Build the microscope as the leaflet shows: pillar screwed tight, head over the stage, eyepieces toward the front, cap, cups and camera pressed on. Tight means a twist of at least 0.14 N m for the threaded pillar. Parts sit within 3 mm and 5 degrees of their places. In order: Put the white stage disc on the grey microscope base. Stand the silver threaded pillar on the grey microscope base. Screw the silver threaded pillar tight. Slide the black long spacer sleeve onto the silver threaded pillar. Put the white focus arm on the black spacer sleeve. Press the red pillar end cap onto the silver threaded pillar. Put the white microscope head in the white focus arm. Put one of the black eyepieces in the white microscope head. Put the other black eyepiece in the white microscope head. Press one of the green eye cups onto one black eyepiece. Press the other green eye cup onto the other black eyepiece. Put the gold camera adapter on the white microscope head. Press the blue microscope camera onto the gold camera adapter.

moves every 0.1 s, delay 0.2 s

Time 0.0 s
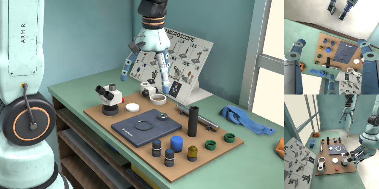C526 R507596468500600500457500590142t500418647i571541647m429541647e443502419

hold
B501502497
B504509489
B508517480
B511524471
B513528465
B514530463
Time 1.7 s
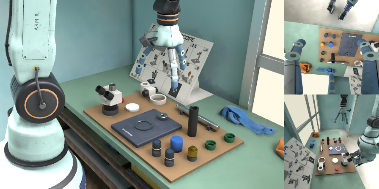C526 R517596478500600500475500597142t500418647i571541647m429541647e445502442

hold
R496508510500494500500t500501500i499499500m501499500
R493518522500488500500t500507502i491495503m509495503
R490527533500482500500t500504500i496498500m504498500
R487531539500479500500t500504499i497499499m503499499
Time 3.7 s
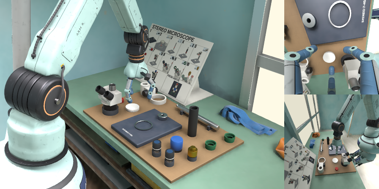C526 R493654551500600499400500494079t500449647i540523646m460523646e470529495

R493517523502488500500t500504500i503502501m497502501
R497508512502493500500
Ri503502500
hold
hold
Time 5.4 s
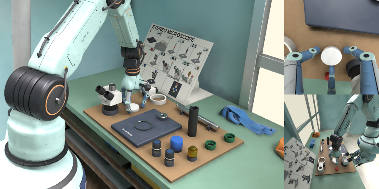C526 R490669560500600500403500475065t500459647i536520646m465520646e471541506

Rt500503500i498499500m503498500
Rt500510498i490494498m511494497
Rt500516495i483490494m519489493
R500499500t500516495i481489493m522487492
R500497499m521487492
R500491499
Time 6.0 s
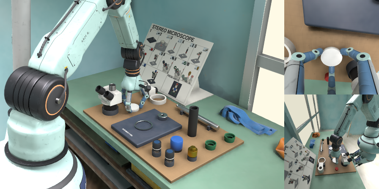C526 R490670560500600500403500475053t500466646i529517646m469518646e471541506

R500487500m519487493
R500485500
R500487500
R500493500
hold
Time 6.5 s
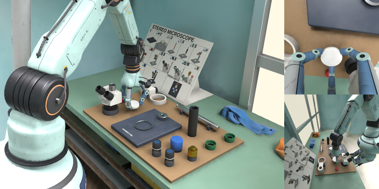C526 R490664560500600500403500475052t500466646i529516646m469518646e470538504

R501499500
hold
hold
hold
R503492489500505500500
R507485476500510500500
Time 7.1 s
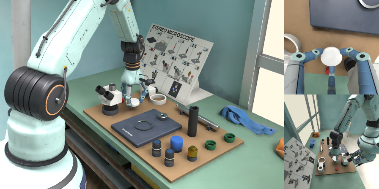C526 R490663560500600500403500475052t500466646i529516646m469518646e470537503

R511482462500515501500
R514484453500518501500
R515489448500519500500
R515496446500519500500
R514502449500518501500
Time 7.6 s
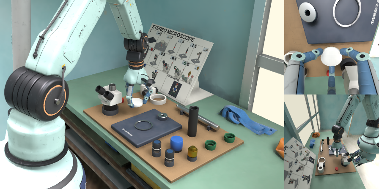C526 R495655542500600501400500499052t500466646i529516646m469518646e472525489

R513507454499516501500
R509514470499510500500
R504518486499505500500
R501513496
hold
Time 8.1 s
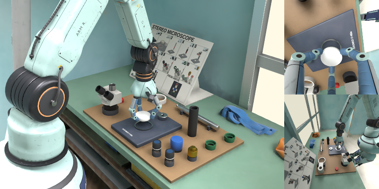C526 R501659520499600501403499525052t500466646i529516646m469518646e477523481

R500500499500500499500
hold
hold
hold
hold
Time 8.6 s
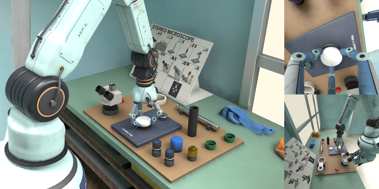C526 R501661519499600501404499526052t500466646i529516646m469518646e477524482

R500503501
R500507502
R500507502499500499500
R499505501
R499503500500500500500
R500501500t500516495m519486493
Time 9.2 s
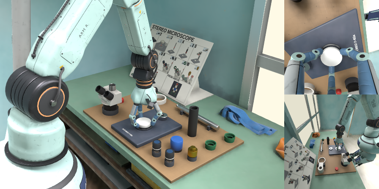C526 R502664520500600500403500526052t500466646i529516646m469518646e478526484

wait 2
Rt500508498i491495497m510493497
R500500500t500501500i499500500m501500500
Rt500498500i502501500m498501500
R500498500t500496500i504502500m497502500
R500494500t500492500i508505501m494504500
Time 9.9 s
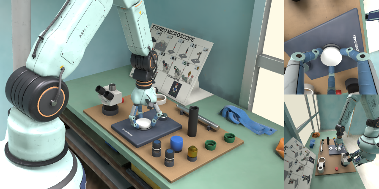C526 R501664520500600500403500526056t500464647i529517646m467519647e478526484

R500489500t500493500i508504501
R499485500m497502500
R499483500i502501500
R500489500
hold
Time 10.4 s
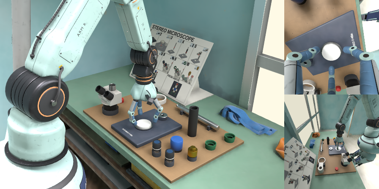C526 R501658520500600500404500526071t500456647i538521647m462522646e476522480

hold
hold
R504494500500507501500
R510487501499515502500t500501500i499499500m501499500
R515481502498521502500i499500500m501500500
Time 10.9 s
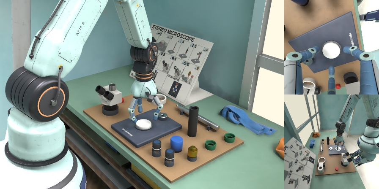C526 R502656520499600500405499530071t500456646i538521647m462522646e475521479

R517478503498525503500
R518477503498527503500t500504499i494497499m505497499
R519478503498528503500t500501500i499500500m501499500
R518479503498527504500t500504499i495497499m505497499
R518479503498527504500t500500501i501501501m499500501
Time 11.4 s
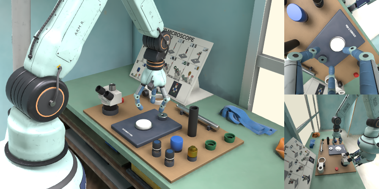C526 R511644521494600498429497570065t500459646i534520646m465520646e476519476

R518480503498527504500
R518481503498528504500t500500501i502501501m499501501
R518482502497527504500
R519483502497527504500t500502499i498499499m502499499
R518485502497527505500t500501500i499499500m501499500
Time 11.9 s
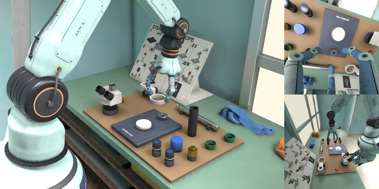C526 R520633522485599500473497596065t500460647i535520647m465520647e479520474

R518486502498527505500t500501500i498499500m502499500
R518488502498527505500i500499500m501500500
R517490501497527506500t500501500i498499500m501499500
R517492500497527506500i499500500
R517494500497527506500t500501500i498499500m501499500
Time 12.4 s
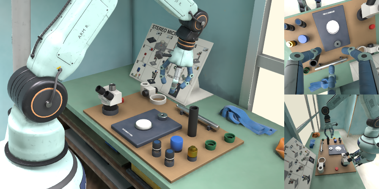C526 R530626523477597504524502597061t500461647i533519647m467519647e485524473

R518496500497527506500i500499500
R518499500497526507500t500501500i499499500m502499500
R518501501497526507500t500501500m501500500
R518504500497526508500m501500500
R518506500497526508500t500501500
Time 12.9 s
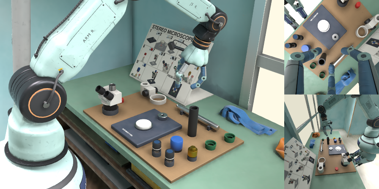C526 R539624524469594512568513572058t500463647i532518647m468518647e492530473

R518508500497527508500i499500500m501499500
R518511500497526509500t500504499i494497499m505497499
R518514499497525510500t500501500i499500500m500499500
R519516497497525510500t500504499i495497499m505497499
R519518497496526510500t500500501i500499500m501500500
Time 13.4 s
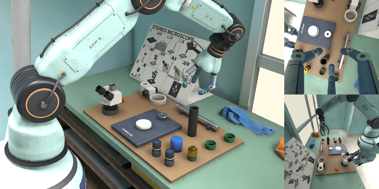C526 R549629524462589524590530531051t500465646i529517646m471517646e502539472

R520520496496526511500t500501500i501500500m500501500
R520522495497525511500i501500500m500500501
R520524494497524512500t500501500i501501501m499500501
R520526494497524513500i499500500
R519527493497524513500t500504499i495497499m505497498
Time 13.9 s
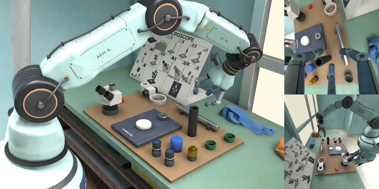C526 R559640522457583537585550485050t500467646i529516646m472516647e512553469

R519527491497524513500t500501500i499500500m501499500
R519528491498523514500t500503499i496498499m505497499
R518529491498522514500t500499500i500500501m500500501
R515524492498518511500t500500501i501500500m499501500
R510517494499512508500
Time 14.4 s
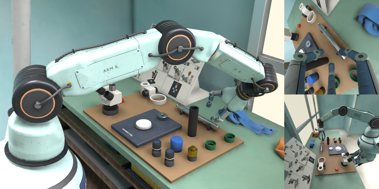C526 R570655518456573552555568451043t500469646i525515646m475514646e521573464

R505508497500506504500i501501500
R501503499
hold
hold
hold
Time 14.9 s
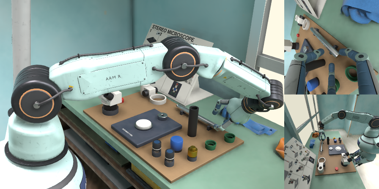C526 R572659516457570556543571444046t500469647i527516646m473516646e523579462

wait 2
R497508502
R495516504t500501499
R494518506t500505499i495497499m505497499
R495516506t500502500i499499500m502499500
R496511504t500505499i494497499m505497499
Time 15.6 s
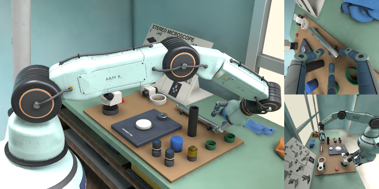C526 R571663517457570556543571444045t500470646i527516646m473515646e523581463

R498506502t500499501i501500501m499500501
R499503501
Rm498501501
Rt500499500
Rt500507499i495498500m504498500
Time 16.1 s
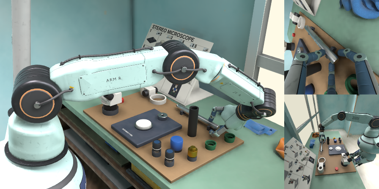C526 R570668519457571556543571444039t500471647i524513646m476513646e523582464

Rt500513499i490495500m510495500
Rt500512500i490495500m510495500
Rt500503498i498499498m502499498
R501502500499500500500t500503496i497498496m501499497
hold
Rt500508498i494496498m504498499
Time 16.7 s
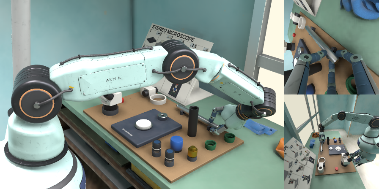C526 R570667519457570556543571445026t500476647i518511647m484509645e523582464

Rt500509498m505498499
Rt500509498i493496498m505497498
Rt500509497i492495496m506496497
Rt500510497i491495496m507496497
Rt500511496i490494495m508495496
R500497499499500499500t500512496i489493495m509495496
R500491500497500498500t500512495i488493494m510494495
R499482502495500496500t500512495i487491493m512493494
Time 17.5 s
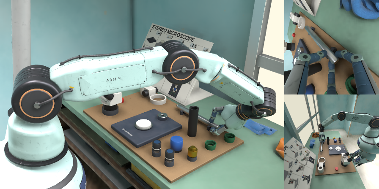C526 R570667519457571556543570444023t500479646i517510646m485509645e523581464

R497476503494500495500t500512495i486490492m513491492
R495471506493500494500i485490491m514491491
R493468508492500494500t500512495i484490491m515491491
R491465511492500494500t500512494i483490490m516491490
R489463514492500494500
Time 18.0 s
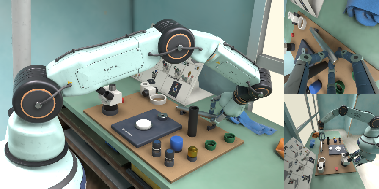C526 R568654521464580547549560436020t500481646i516509645m485507644e518564467

R487463518491500494500i482490490m518492490
R485466520491500494500
R483467523492499494500t500510496i482491490m518493490
R481470524492499494500m518494490
R478472525492500494500t500509496
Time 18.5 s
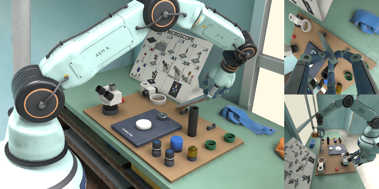C526 R561636531474590534555543428017t500484645i516508645m486506644e506545473

R477474526492500494500i481492490m519494490
R477478528491500493500
R477481530492500494500m519495489
R476485532492500494500t500508496
R477489530492500495500
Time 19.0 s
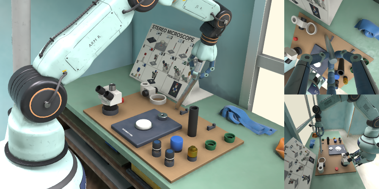C526 R549623545486597519559524423016t500485645i516509645m486506644e493536481

R478493528493500495500i480493490m519496490
R480496526494499496500
R483498521496499497500m520496490
R488500516496500497500t500507497
R493501509495500496500i480494490m520496489
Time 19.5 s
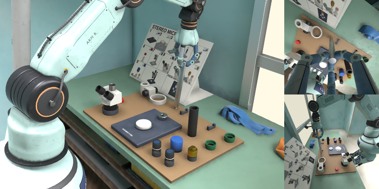C526 R538619559495600507561508421016t500485645i515509645m486507643e486537491

R497499504495500496500
R498494501m521496489
R499487500t500506497
R500483499i479493488m521496488
R500484499i478493488
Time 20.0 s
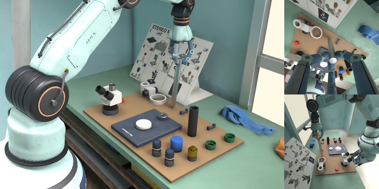C526 R536616562500600500561500421016t500485645i516509646m487508644e484538494

R500490500t500505498
R500496500
Ri479494489
Rt500504498i478494488m521496488
hold
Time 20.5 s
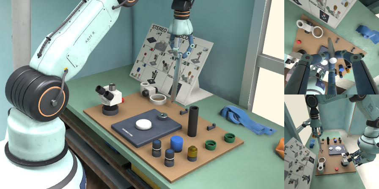C526 R536612561500600500561500421016t500485645i516509646m487508643e483537494

hold
R500494502500486500500
R501489504500471499500
R500488505500460499500
R498489504500453499500t500503498
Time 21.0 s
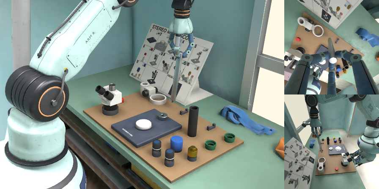C526 R537610562500600500577500436016t500485645i516509646m487508643e483537494

R495490502500449499500i478495488
R493490499500448499500i477495488
R491491493501449499500t500503499
R490493488502449499500
R490494482502449499500
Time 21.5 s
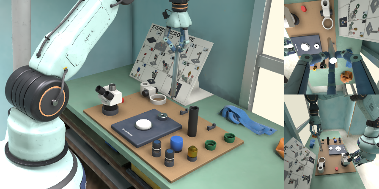C526 R534605562502600502597498524016t500485644i516510646m487508643e480533492

R490495478502449499500
R490496476502448500500
R490497475502449500500i477495487
R492498475502449501500
R492499476501449501500t500502499
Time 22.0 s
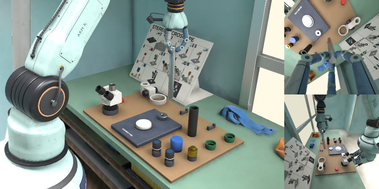C526 R528603551499600507536494593016t500485645i515510645m487508643e475522480

R492500477500448500500
R491499479500449500500i477495488
R493499483499449500500
R494500486499448500500
R496501491499449500500
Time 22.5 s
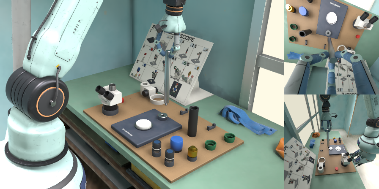C526 R524603539493600504443493582016t500484645i515510645m487508643e473517474

R496501493500449500500i477495487
R497503496500449500500
R497504498499448500500
R497506500499448500500
R498505501500451500500
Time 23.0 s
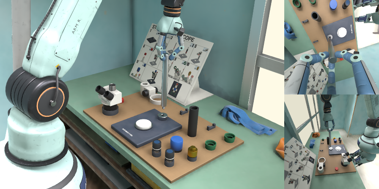C526 R522605535493600496400493500016t500484645i515510645m487508643e472517475

R498504500500463500500
R499502500500476500500
R500500500500488500500
hold
hold
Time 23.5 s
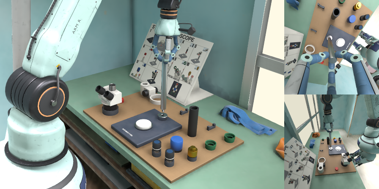C526 R521607536497600492418493444016t500484645i515510645m487508643e472517476

hold
hold
hold
hold
R499500500
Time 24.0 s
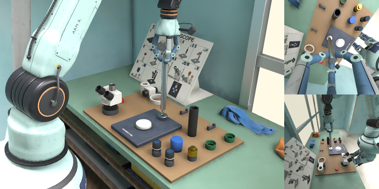C526 R521607536497600492418493444016t500484645i515510645m487508643e472517476

R498501499500500499500
R498502499
R499502499500500499500
R500502499
R500502499
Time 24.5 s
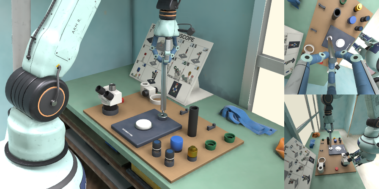C526 R520608535498600492418494444016t500484645i515510645m487508643e471517475

R500503500
R500504500
R499504500
R499503499
R500503500
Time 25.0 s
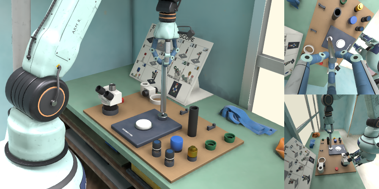C526 R520610535498600492418494444016t500484645i515510645m487508643e471517476

R500503500
R500503500m520496489
R500503500
hold
Ri478496488m522495487
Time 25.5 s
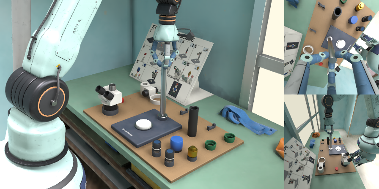C526 R520612535498600492418494444017t500484645i515510645m487507643e472518476

Ri477495487m521496488
hold
R500499500500504500500
R500499501500524500500
R501500501500545500500
R501500501500555500500i478496488m522495487
R501499501500559500500m521496488
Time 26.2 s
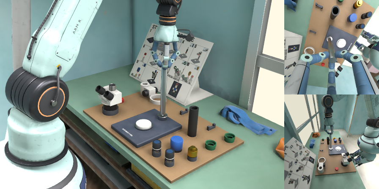C526 R521612535496600493406494465017t500484645i515510645m487507643e473518476

R501499501500558500500m521496488
R501499501500558500500i477495487
R501499501500559500500
R502500501500559500500i476495487
R501500500500558500500
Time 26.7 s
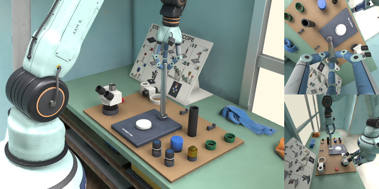C526 R521612535492600499425494566016t500484645i516509645m488507643e473517474

R501500500501558500500i476496488
R501500500501559500500i475495487
R500500500500558500500i475492485m518497490
R499499500500558500500t500505498i479490486
R497500499500558500500t500510497i491487493m514495492
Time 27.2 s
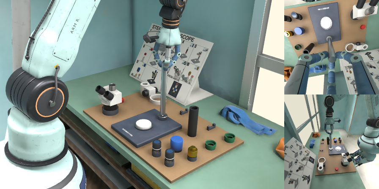C526 R522612535496600507525494597014t500482646i508514643m492507642e471515471

R497500500500558500500t500514495i495486495m508492495
R497500501500558499500t500512496i493485494m509492494
R497500502500558499500m510492493
R497501503501558500500t500513495i493486493m511493493
R497501504501559499500
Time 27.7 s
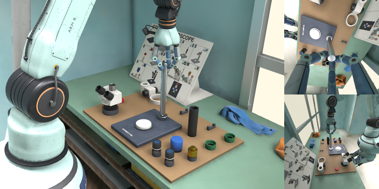C526 R522612533504600506597494523012t500481647i503512642m492506642e468513469

R498500504500558499500
R499500505500557499500
R500500506500558499500m513493492
R501500506500558499500
R502500506500558499500
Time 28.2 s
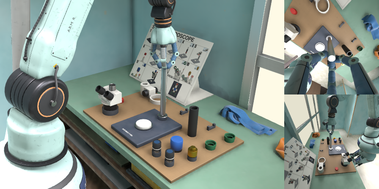C526 R520612533508600499565494424012t500481647i502513642m491506643e468514472

R503500505500558499500
R503500505500554499500
R504501504500534499500m514493491
R504500503500512499500t500513495i493483492m516492490
R504500502
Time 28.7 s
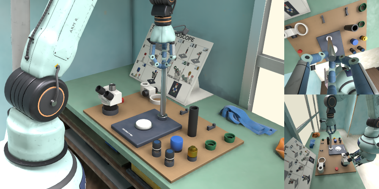C526 R519612534503600492469494405012t500482647i502514642m492507643e470516475

hold
R505501501500499500500t500509496i492490494m512493493
R505501501500498500500t500503499i498495499m504498498
R504501501500493500500t500499500i501500500m499500500
R504502501501476500500t500496500i503500500m498501500
